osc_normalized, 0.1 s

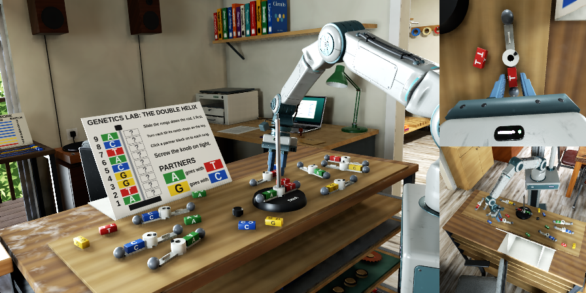R 555 -378 26, 8 24 -97, 95 -32 0, 32. Camera 182 803 401, 43 -88 -22, -90 -43 -6

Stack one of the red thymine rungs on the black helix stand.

[0.000, 0.000, 0.000, 0.000, 0.000, 0.000, 0.99]
